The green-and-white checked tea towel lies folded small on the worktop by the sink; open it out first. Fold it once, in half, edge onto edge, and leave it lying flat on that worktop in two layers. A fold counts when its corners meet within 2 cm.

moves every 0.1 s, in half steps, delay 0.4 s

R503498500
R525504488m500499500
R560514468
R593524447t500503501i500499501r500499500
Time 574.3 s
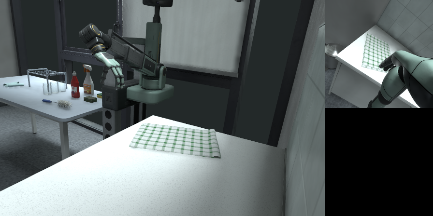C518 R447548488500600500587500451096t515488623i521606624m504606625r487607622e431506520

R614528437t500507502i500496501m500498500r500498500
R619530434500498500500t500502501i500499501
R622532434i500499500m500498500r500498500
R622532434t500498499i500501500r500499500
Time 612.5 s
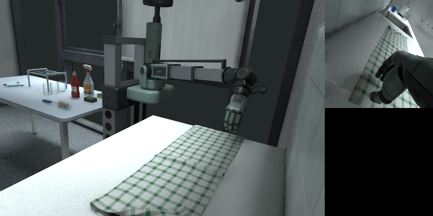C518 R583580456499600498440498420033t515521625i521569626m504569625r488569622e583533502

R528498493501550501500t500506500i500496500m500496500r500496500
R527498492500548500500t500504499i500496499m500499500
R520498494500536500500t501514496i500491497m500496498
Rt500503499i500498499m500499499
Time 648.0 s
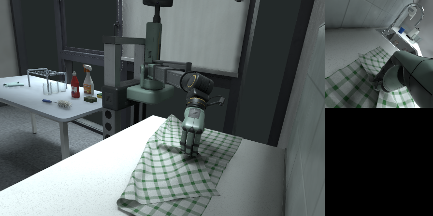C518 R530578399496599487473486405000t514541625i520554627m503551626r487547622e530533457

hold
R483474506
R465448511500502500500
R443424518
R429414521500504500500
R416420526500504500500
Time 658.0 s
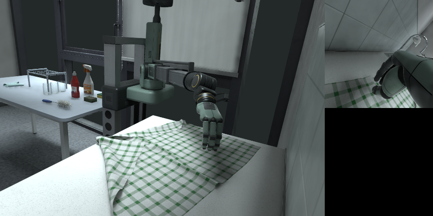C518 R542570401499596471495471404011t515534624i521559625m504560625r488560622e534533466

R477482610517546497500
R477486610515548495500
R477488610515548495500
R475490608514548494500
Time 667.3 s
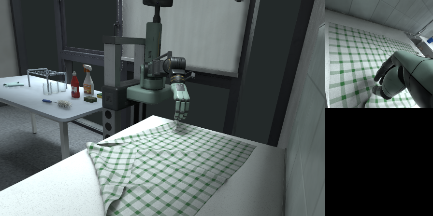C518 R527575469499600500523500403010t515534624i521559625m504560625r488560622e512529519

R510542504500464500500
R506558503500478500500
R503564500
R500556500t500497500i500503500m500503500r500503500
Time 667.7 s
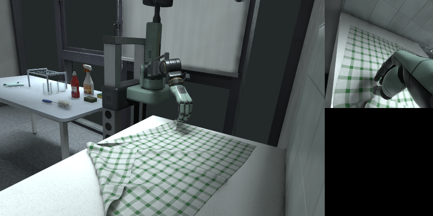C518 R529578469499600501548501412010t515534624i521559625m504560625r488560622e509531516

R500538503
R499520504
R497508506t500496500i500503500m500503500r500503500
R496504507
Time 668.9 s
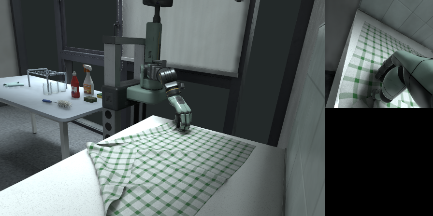C518 R528588471500600500556500417031t515524624i521569625m504570625r487569622e506540517

R496504507t501490500i500509500m500508500r500506500
R497504509t500491500i500508500
R496504507t500490500i500510500m500509500r500506500
R496504507i501508500
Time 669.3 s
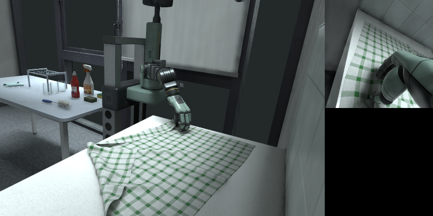C518 R527588473500600500556500417042t515519624i521575625m504576625r487573621e505540518

R496504507t500492500i501510500m501509501r500506500
R496504507t500494500i501508500m501508501r500505500
R496504507t500494500i500509500m500509501r500506500
R496504507t500499500i500503500m500509500r500505500
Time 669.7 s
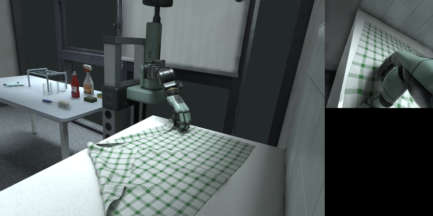C518 R526588474500600500556500417061t515508624i521584625m504584624r487580621e505540519

R496504507i499499500m500509500r500505500
R496502507t500499500i500499500m500509500r500506500
R496502507m500507501
R496502507m500504501
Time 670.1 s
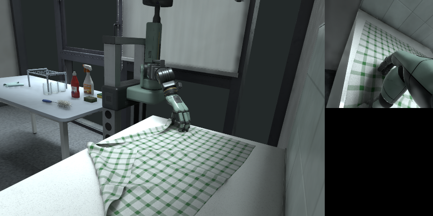C518 R525588475500600500556500417076t515502624i521594625m504591624r487587621e504540520

R497502506t500496500i500503500m500505501r500504500
R497504506t500498500i500501500m500502501r500502500
R496504507t500496500i500504500m500504500r500504500
R496504507t500498500i500502500m499501500r500502500
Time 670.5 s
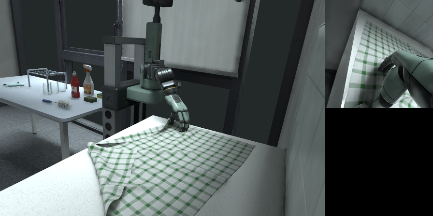C518 R524588476500600500556500417079t515501624i521593625m504598625r487592621e503540521

R496504507t500495500i500505500m499503500r500505500
R496502507t500498500i500501500m499499501r500502500
R496502507t500495500i500504500m500501501r500504500
R496502507t500497500i500502500m500498501r500502500
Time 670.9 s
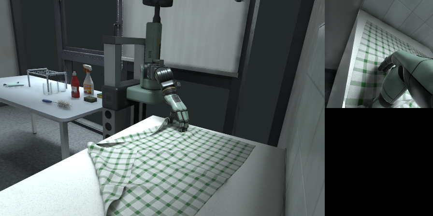C518 R524589477500600500556500417087t515497624i521596625m504603624r487597621e503540523

R495502509t500494499i500505500m500501501r500505500
R495502509t500492497i500505499m500503501r500506500
Rt500494498
Rt500498500
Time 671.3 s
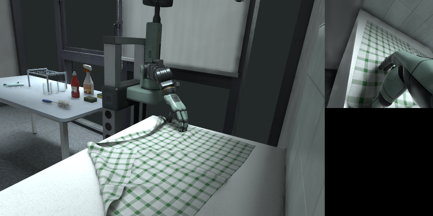C518 R523588478500600500556500417096t515493624i521601625m504606625r487601621e502540524

Rm500498501
Rt500502501
Rm500497501
Rm500496501
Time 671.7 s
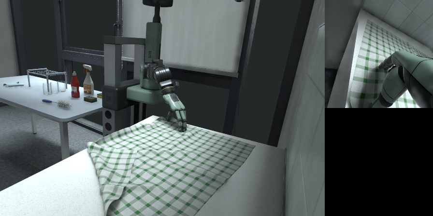C518 R522588479500600500556500417096t515486622i521603625m504610625r487607621e501540525

Rm500495501
hold
R501502501m500494501
R499496507497500497500
R496490516491500495500m500494501
R494490527
R490492537494500495500m500500499
R487496546m500503499
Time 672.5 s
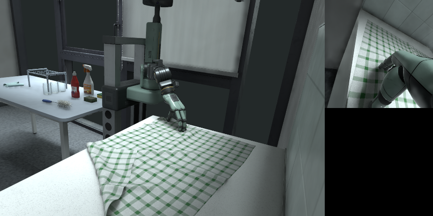C518 R522588479500600499556500417096t515488623i521602625m504607625r487607621e501540525

R485498551
R484500556500500500500
R485494554t500501500i499500500m500498500r500498500
R487466543501508501500t500504501i500498500m500495500r500495500
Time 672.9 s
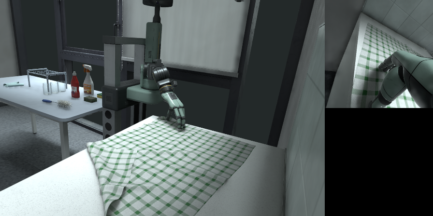C518 R521587484503600496556495418096t515488623i521602625m504604625r487607621e499541532

R491434524500518500500t500506501i500497500m500493500r500493500
R484422485501530501500t500508501i500495500
R474428446501540501500t500508500i500495498m500494500r500494500
R463446408501544501500t500509500i500498498m500492500r500492500
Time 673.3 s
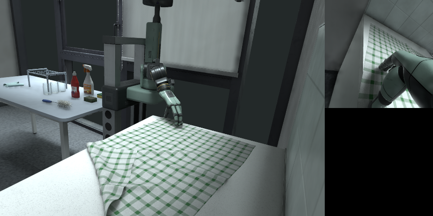C518 R518586492503600495556494417096t515490623i521601626m504603625r487604622e496540540

R455460384501546501500t500505500i500506498m500494500
R450470372501544501500t500506500i500512499m500493500r500493500
R447476366501542501500t500507500i500510499m500494500r500494500
R447482366500542500500t500509500m500492500r500492500
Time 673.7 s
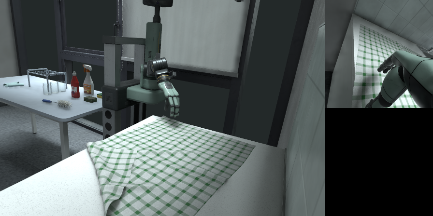C518 R515575487502600496540495409078t515500624i521591626m504595625r487595621e497531537

R447486366499542501500t500505500m500491500
R449492365499544501500t500506500m500490500r500493500
R447498363500546503500t500508500m500489500r500492500
R447508363501550501500t500510500m500489500r500490500
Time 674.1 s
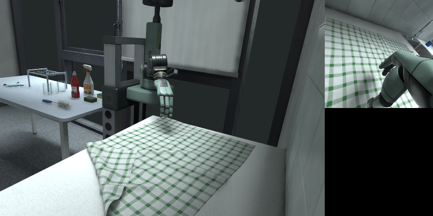C518 R507571468501600497518497402072t515509624i521604625m504586625r487586621e496527520

R447516366501552501500t500509500m500495500r500489500
R449528367500552500500t500509500m500495500r500489500
R452536370499552501500t500508500m500494500r500495500
R453544374499550501500t500509500m500495500r500495500
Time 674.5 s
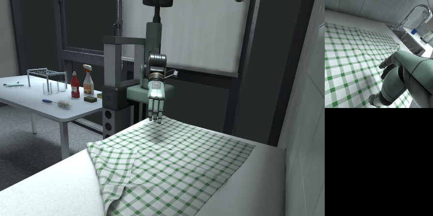C518 R499571447500600497494497400056t515518624i521604625m504573625r487576622e495525500

R458548387499546501500t500508500m500495500r500495500
R470536418499532501500t500503500m500495500r500495500
R483522454t500502500
R495508482499508501500t500502499i500496501m500499499r500515500
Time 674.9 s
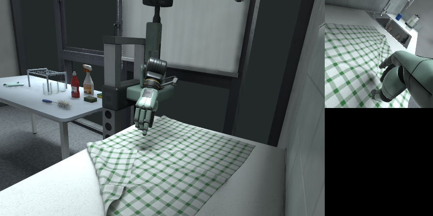C518 R491575427500600498467498406042t515528624i521604625m504566625r487567622e496529480

Rt500499500i500499500m500499500r500503500
Rt499500500i500497500r500495500
Ri500495500r500494500
Rt500501500i500491500r500496500
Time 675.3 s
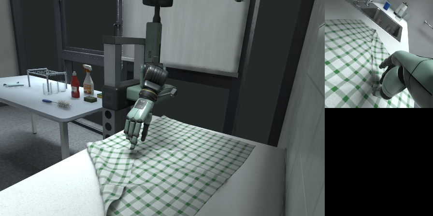C518 R487580416499600498454497411035t515533624i521603625m504561625r487566622e496533469

Ri500490500r500498500
Ri500490500
Ri500490500
Ri500490500
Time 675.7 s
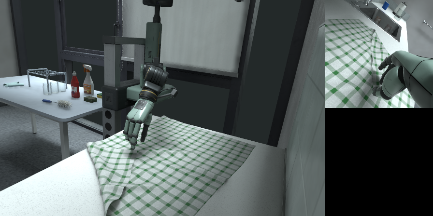C518 R487580416499600497454497411031t515533624i521596625m504561625r487563622e496533468

Ri500489500
Ri500489500
Ri500489500
Ri500489500
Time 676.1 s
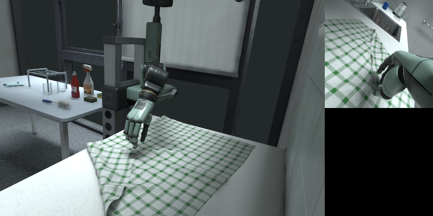C518 R487580416499600497454497411024t515533624i521582625m504561625r487561622e496533468

Ri500489500
Rt500504499i500499499m500499499
R497502500500506500500t500499500i500499500m500499500r500499500
R491506497500518500500t500499500i500497500
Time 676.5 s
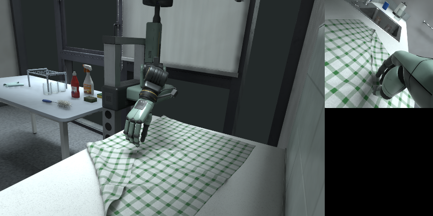C518 R487580416499600497454497411016t515533624i521568626m504561625r487561622e496533468

R487516496500530500500t500501500i500497500
R486528495500536500500t500499500i500499500
R487538496501532501500t500500501i500498500
R493542496t500504499i500496499m500498499
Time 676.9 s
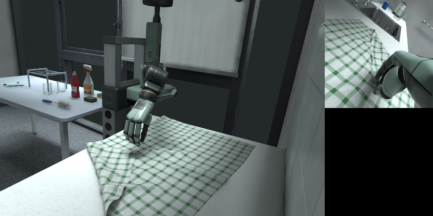C518 R486581416499600497451497413013t515534624i521563626m504560625r487561622e496534468

R496538499
R497524497t500502499i500500499m500501500r500501500
R497512497t500495501i500504501m500504501r500503500
R496504496t500492501i500506501m500506501r500504500
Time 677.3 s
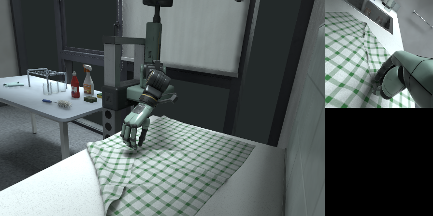C518 R484587415498600498437497422008t515536624i521559625m504559625r487560622e498538465

R496504493t500492501m500506501
R496504493t499489501i501509501m500509501r500504500
R496504493t499491501i501507501m500506501r500502500
R497504494t499488501i501510501m499509501r500504500
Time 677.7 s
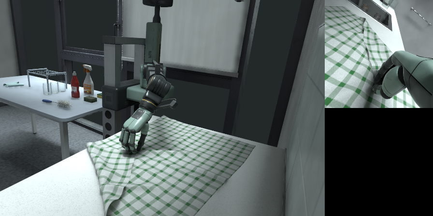C518 R484588415498600498436497423010t515535623i521560624m504560625r487563622e498540464

R497504494
R497504494t500486501i500510501m499509501r500505500
R497504494
R497504494t500486500i500509500m500508500r500505500
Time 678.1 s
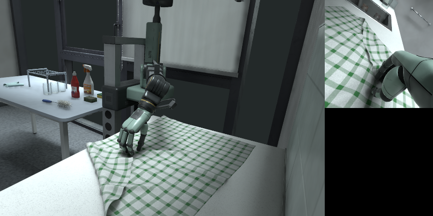C518 R483588413498600498436497423026t515527624i521568625m504569625r487568622e497540463

R497504494
R497504494t500487500i500507500m501507500r500505500
R497504494t500488500i500506500m501507500r500505500
R497504494t501489500i500506500m500506500r500505500
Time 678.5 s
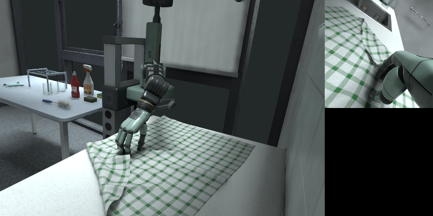C518 R482588413498600498436497423040t515520624i521576626m503575625r487572622e497540462

R497504494t501489500i500506499m500507500r500505500
R497504494t501495501i500503500m500504500
R498504496
R498504496t500503500i500498500m500500501r500502500
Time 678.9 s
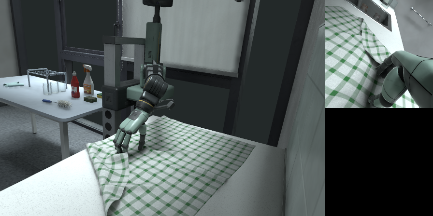C518 R481588412498600498436497423058t515510624i521583625m504583625r487578622e496540461

R498504496t500510500i500494500m500497500r500499500
Rt501517499i500491500m500495500
R499498499t501520498i500490499m500494499r500497500
R500488500t501512499m500495500r500495500
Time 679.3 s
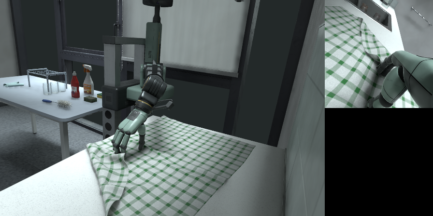C518 R480588411498600498436498423066t515505624i521586625m504586625r487582622e495540460

R500470503i500495500m500495500r500493500
R502452507t500499500m500495500r500493500
R502448510t499489501i500506501m500501500r500504500
R502460507t499486501i500510500m500507500r500510500
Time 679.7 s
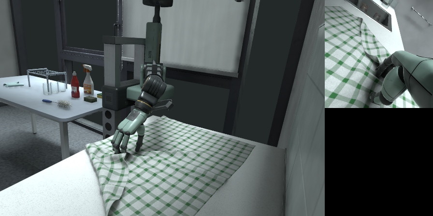C518 R480588410498600498436498423039t516524623i521575624m504580625r487579622e495540460

Rt499488501i500509500
hold
R501496501
hold
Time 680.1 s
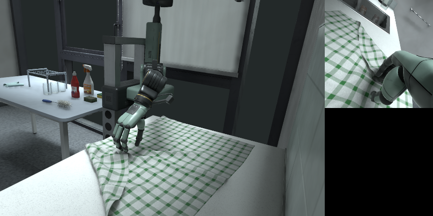C518 R480581411498600498436497423049t515516624i521579625m504580625r487579622e495534461

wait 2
R497498489499486501500t500503500i500498500m500499500r500499500
R492496476499474501500t500506500i500495500m500496500r500495500
R488496466497462500500t500509500i500492500m500492500r500492500
R485496461497456500500t500510500i500490500m500490500r500490500
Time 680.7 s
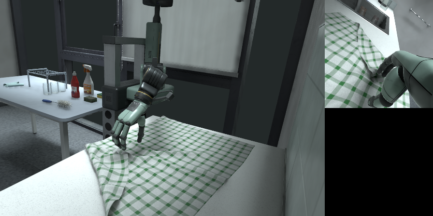C518 R480581411498600498437497423059t515510624i521584625m504584625r487584622e495533461

R485496461496454502500t500504500i500495500m500496500r500495500
R485494461496454502500t500503500i500496500m500496500r500496500
R485494461496454502500t501500500i500499500m500500501
R485494464496458502500t501506499i500496500m500498500
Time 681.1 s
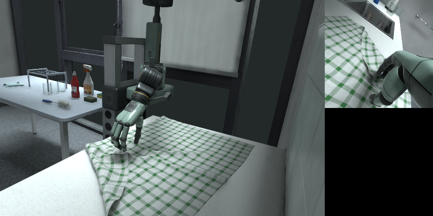C518 R478580407498600497450497414042t515518624i521575625m504576625r487576622e490533459

R491496472497468500500t500502500i500499500m500498500
R492500485t500504500i500498500
R498518493t500509498i500495499m500496499
R501536499t500499500i500501500m500499500
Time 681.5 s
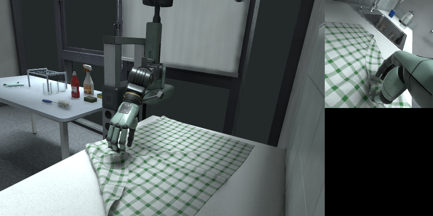C518 R476580401498600495472495404036t515522624i521571625m504573625r487572622e482533456

R503546500
R501544501t500497501i500501501m500500501r500497500
R502528504t500502500i500499500
R503514506t500507499i500496499m500498499r500494500
